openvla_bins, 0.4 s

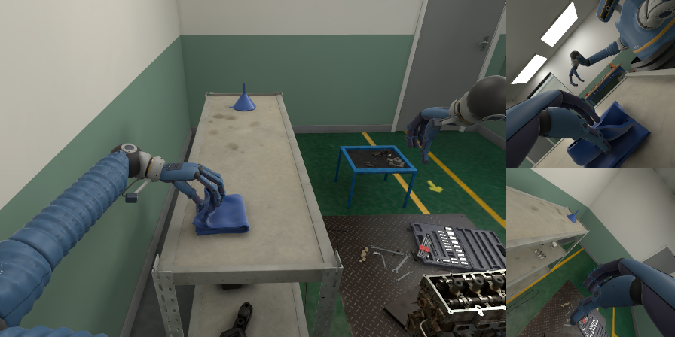R 440 -47 844, -2 74 67, -13 -67 73, 48, tips 15 10 144, 23 73 142, 6 73 142, -10 73 137. L -116 95 848, 54 72 44, -84 46 28, 39, tips 15 -12 145, 24 -64 143, 6 -69 144, -11 -68 139. Camera 1616, 0 -86 -52

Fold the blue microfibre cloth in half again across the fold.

128 128 128 128 128 128 104 128 128 128 128 128 128 128 128 128 128 128 128 112 120 122 128 128 128 123 128 128 128 127 126 127 128 129 127 128 126 127
